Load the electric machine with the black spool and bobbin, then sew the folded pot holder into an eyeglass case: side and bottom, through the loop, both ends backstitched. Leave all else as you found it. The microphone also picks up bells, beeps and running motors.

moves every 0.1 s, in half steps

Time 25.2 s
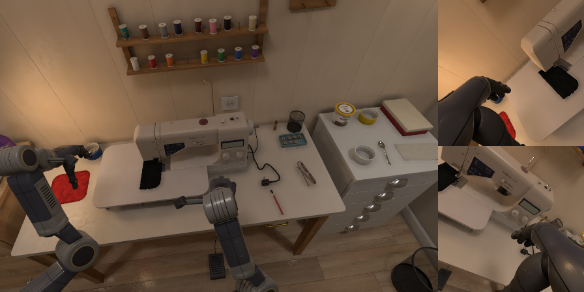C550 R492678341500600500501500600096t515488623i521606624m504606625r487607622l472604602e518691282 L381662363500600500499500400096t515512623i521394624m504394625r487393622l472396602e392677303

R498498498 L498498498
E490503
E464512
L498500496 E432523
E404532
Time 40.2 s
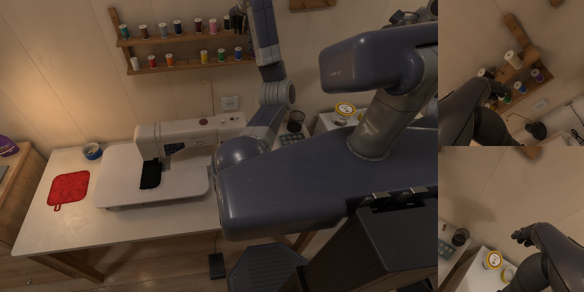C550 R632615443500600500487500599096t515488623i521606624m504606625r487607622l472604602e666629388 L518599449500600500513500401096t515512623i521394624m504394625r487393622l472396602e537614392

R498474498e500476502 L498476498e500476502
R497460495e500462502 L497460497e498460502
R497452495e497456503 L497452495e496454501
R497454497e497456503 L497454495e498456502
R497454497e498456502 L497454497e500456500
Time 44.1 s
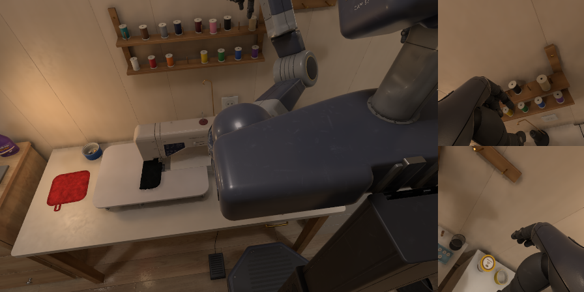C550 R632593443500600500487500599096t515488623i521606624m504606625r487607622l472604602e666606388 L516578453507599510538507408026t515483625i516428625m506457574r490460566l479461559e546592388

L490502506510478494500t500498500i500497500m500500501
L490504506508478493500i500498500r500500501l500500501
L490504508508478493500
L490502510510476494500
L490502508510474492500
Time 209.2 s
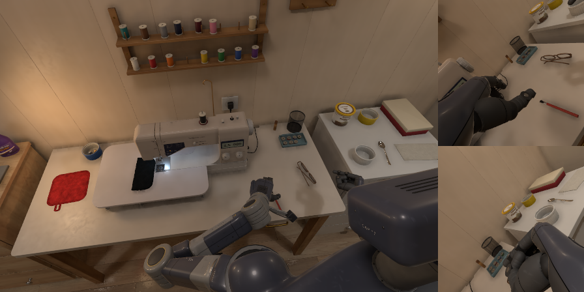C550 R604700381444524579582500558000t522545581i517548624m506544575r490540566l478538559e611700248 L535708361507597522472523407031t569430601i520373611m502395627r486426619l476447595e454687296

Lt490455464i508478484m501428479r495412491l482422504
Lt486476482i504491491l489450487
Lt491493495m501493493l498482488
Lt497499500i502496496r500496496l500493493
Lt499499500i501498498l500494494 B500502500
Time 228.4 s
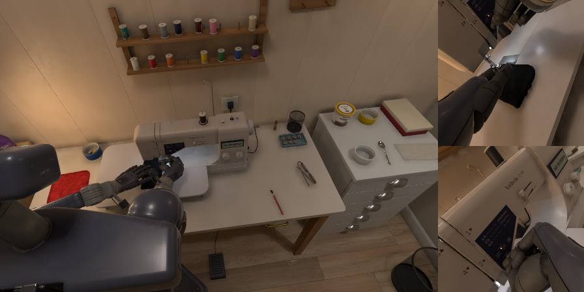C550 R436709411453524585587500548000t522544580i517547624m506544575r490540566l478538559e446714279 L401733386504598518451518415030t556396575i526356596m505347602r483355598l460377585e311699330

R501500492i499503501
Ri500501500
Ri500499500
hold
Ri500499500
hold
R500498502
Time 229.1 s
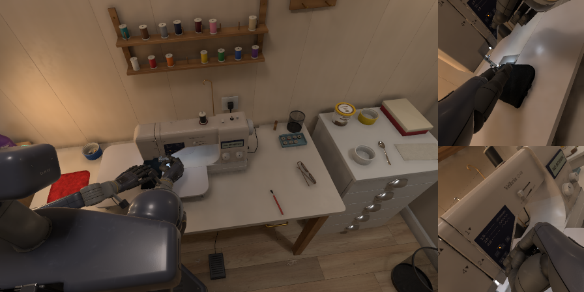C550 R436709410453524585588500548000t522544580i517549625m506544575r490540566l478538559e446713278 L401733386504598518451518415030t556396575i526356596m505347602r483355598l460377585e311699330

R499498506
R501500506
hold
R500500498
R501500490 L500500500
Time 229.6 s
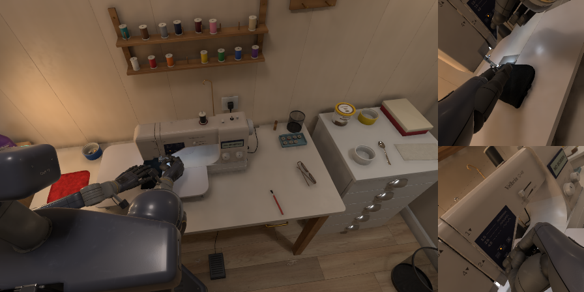C550 R436709411453524585588500548000t522544580i517547624m506544575r490540566l478538559e446714279 L401733386504598518451518415030t556396575i526356596m505347602r483355598l460377585e311699330

R501500486
hold
hold
hold
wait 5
R504498482 L500494496
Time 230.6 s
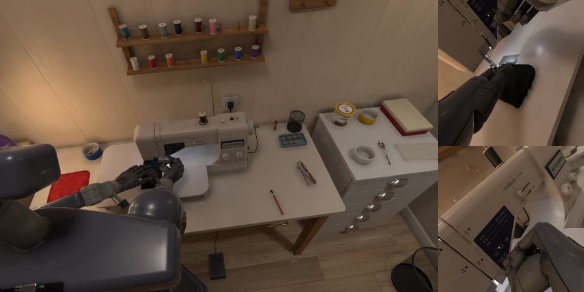C550 R436709410453524585588500548000t522544580i517548625m506544575r490540566l478538559e445713277 L401733386504598518451518415030t556396575i526356596m505347602r483355598l460377585e311699330

R508494465e498480466 L502488496
R510492459e510480463 L500484496
R514488463498502500500 L501484494
R517488470494504497500 L501484494
R523488472492504497500 L501484494
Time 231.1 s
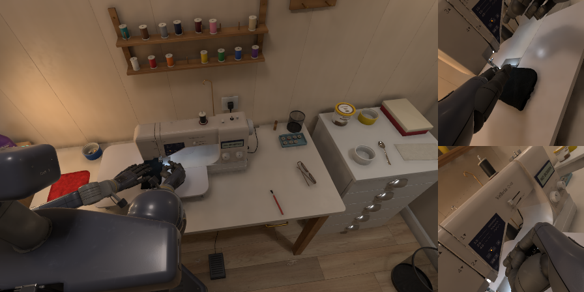C550 R440707401455526585588500547000t522544580i517548625m506544575r490540566l478538559e446707268 L401730385504598518450518415030t556396575i526356596m505347602r483355598l460377585e311699331

R529484471490506495500 L503482492
R533482469488508495500 L503480490
R539482470486508495500 L501482490500498500500
R547482473486508495500 L501482490500494500500
R553482475486508495500 L503480488498492500500
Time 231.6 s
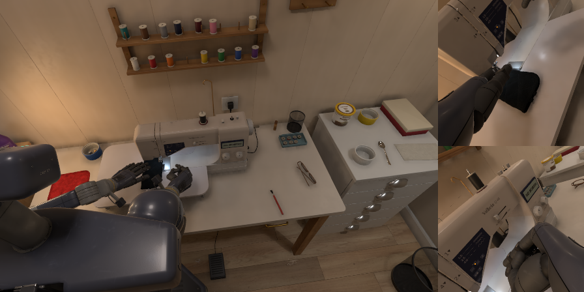C550 R450703393462538584591501541000t522544580i517548625m506544575r490540566l478538559e450705263 L401725383504598519452518414030t556396575i526356596m505347602r483355598l460377585e312699332

R559482476486510495500 L505480486498492502500
R563480478486510495500 L506482484500492502500
R564480480488508495500 L506484484500492500500
R564480484490506495500 L505486486498494500500
R558482488490506497500 L505488486498494502500
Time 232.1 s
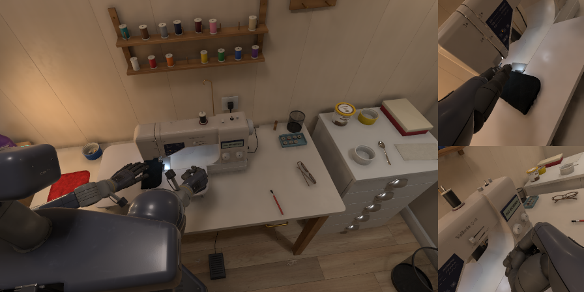C550 R468699388470549582594500534000t522544580i517548625m506544575r490540566l478538559e452706265 L402720380502598517459517410030t556396575i526356596m505347602r483355598l460377585e317701334

R537486494492504497500 L505492486500494502500
R514494497 L503492488500496500500
R502498498500502500500 L501494492
hold
R500500498
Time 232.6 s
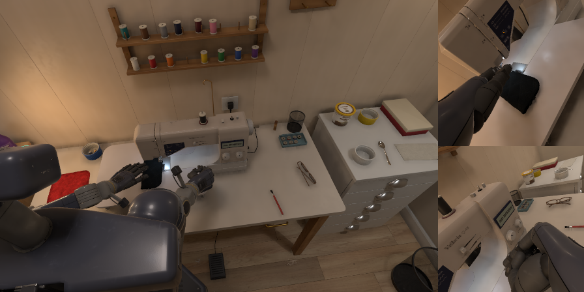C550 R472697387472552581595501532000t522544580i517548625m506544575r490540566l478538559e452709269 L403719378501599517462516409030t556396575i526356596m505347602r483355598l460377585e319701335

hold
hold
B494495500
L500500498 B484486500
B473476500
B464469500
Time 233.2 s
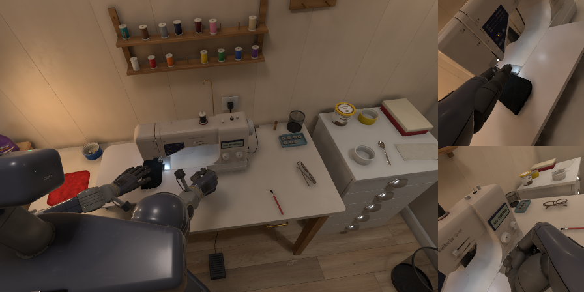C550 R478697382473553581595500532000t522544580i517548625m506544575r490540566l478538559e458709263 L408719372502599516462516409030t556396575i526356596m505347602r483355598l460377585e326701330

B458464500
B456462500
L498500502500498500500 B458464500
B462468500
B469473500
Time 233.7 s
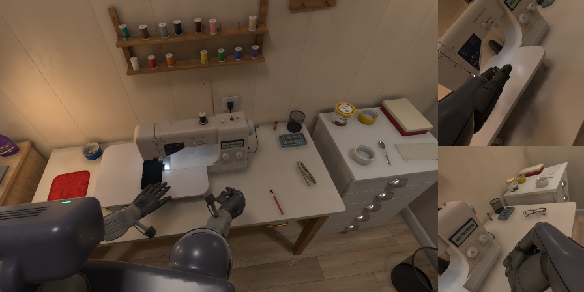C550 R501697361472552581595501532000t522544580i517548625m506544575r490540566l478538559e481709243 L432719351501599517462516409030t556396575i526356596m505347602r483355598l460377585e348702309

B479481500
B490491500
B497495501
B500491502
B500482502
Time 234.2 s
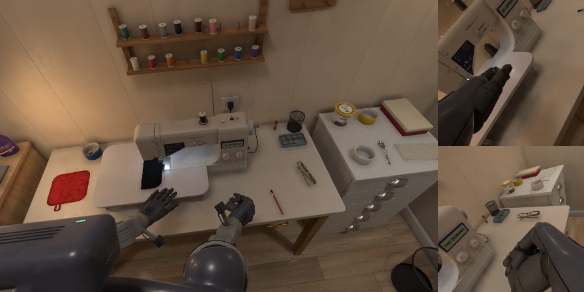C550 R507697356472552581595500532000t522544581i517548625m506544575r490540566l478538559e488709238 L438719346502599517463516409030t556396575i526356596m505347602r483355598l460377585e355702304

B499472503
L513498495 B498463504
B498456504
B498449505
B498444506
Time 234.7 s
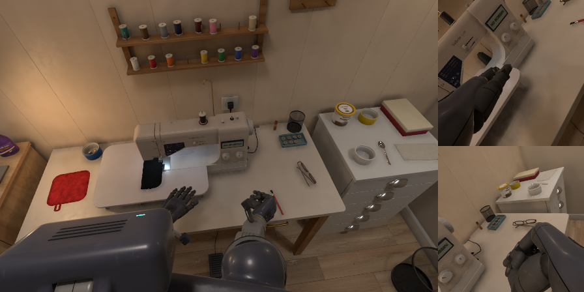C550 R528697359471552580594501533000t522544581i517548625m506544575r490540566l478538559e510709240 L459719348501599517464516408030t556396575i526356596m505347602r483355598l460377585e376702304

B498440507
B498436507
B498433507
B498432507
B498433507
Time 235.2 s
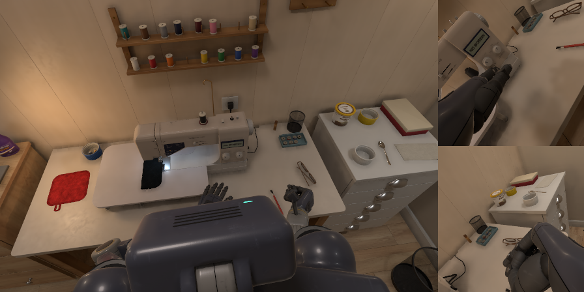C550 R561697364469552579593501536000t522544580i517548625m506544575r490540566l478538559e546709245 L492719352501599517466516407030t556396575i526356596m505347602r483355598l460377585e410702306

B498434507
B498437507
B498440507
B498445506
B498451505
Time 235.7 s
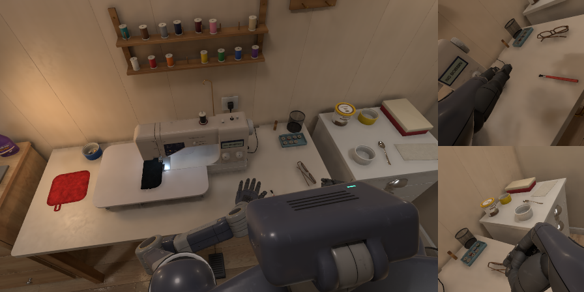C550 R592697371467552578592501539000t522544580i517548625m506544575r490540566l478538559e580709251 L524719356500599517469516406030t556396575i526356596m505347602r483355598l460377585e443702308

B498458504
B498465504
B499473503
B500482502
B500491501
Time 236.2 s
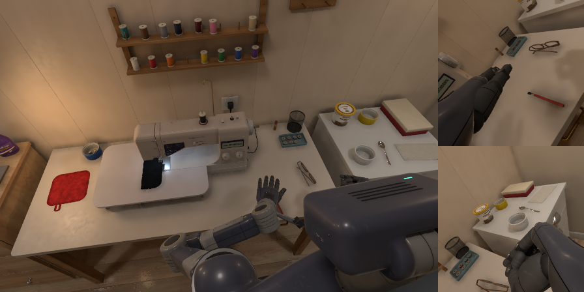C550 R608697374466552578592501540000t522544580i517548625m506544575r490540566l478538559e598709254 L540719358500599517470516406030t556396575i526356596m505347602r483355598l460377585e460702309

B503494501
B511487503
B521475505
B529466507
B531463508
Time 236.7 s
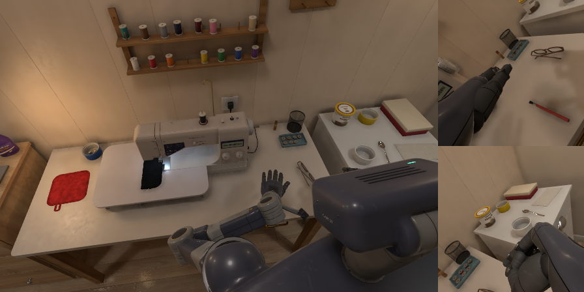C550 R614697384465552578591500541000t522544580i517548625m506544575r490540566l478538559e606709265 L546718368500598517471517406030t556396575i526356596m505347602r483355598l460377585e468702318

B528467507
B520476505
B510489502
B508498500
B518501500
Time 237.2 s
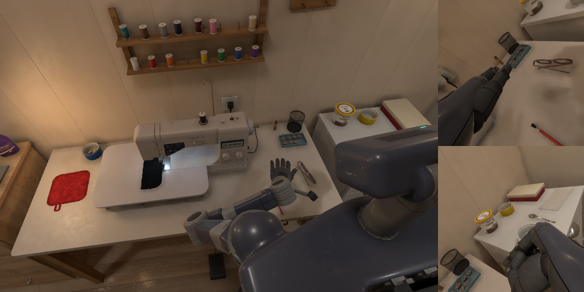C550 R622697397463552577591501542000t522544580i517548625m506544575r490540566l478538559e615708277 L554718380499599517473516405030t556396575i526356596m505347602r483355598l460377585e475702329

B533501500
B543500500
B546500500
B542500500
B532500500
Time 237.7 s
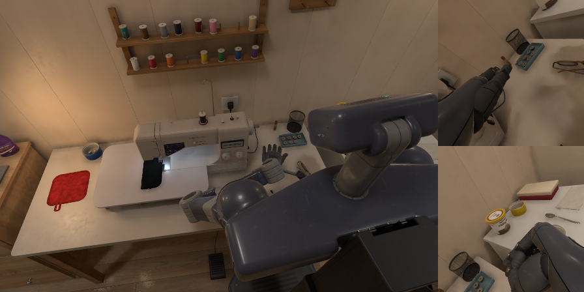C550 R616698420464553577591501542000t522544581i517548625m506544575r490540566l478538559e609709299 L548719402499599516473515405030t556396575i526356596m505347602r483355598l460377585e470702350

B516500500
hold
hold
hold
hold
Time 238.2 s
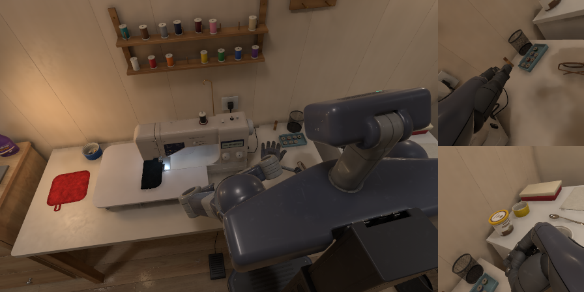C550 R616697421464552577591501542000t522544580i517548625m506544575r490540566l478538559e609709302 L548718404499598517473516405030t556396575i526356596m505347602r483355598l460377585e470702353

hold
hold
hold
hold
hold
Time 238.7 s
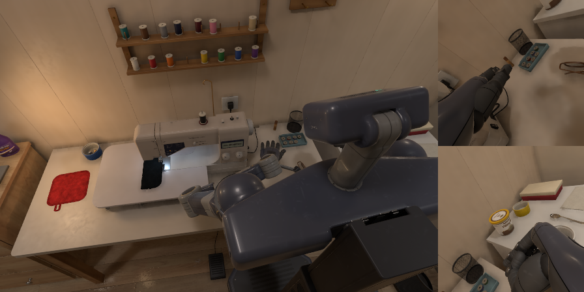C550 R615697422464552577591501542000t522544580i517548625m506544575r490540566l478538559e609709302 L548719405499599517473516405030t556396575i526356596m505347602r483355598l460377585e469702354

R500500502 L502500500
R501500513 L518504504500498500500
R501500525 L535506508500494500500
R503498531 L545508510500494500500
R505496534 L549512509500494500500
